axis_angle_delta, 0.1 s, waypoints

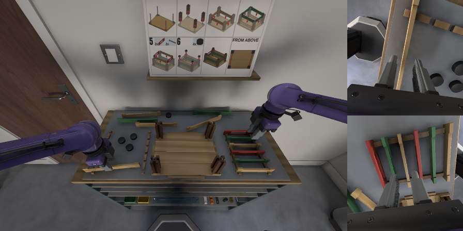R 451 -360 132, 0 0 -100, -100 2 0, 26. L 353 268 65, 0 0 -100, 100 8 0, 33. Base. Camera 130 -1 591, 69 -1 -72, -1 -100 0

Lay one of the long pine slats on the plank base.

right position: 0.1 0.0 0.0; rotation: 0.56 0.14 -0.81 0.3
left position: -0.1 -0.1 -2.8; rotation: 0.98 -0.09 -0.16 0.5; gripper: 2.7
base: 0.0 0.0 0.0
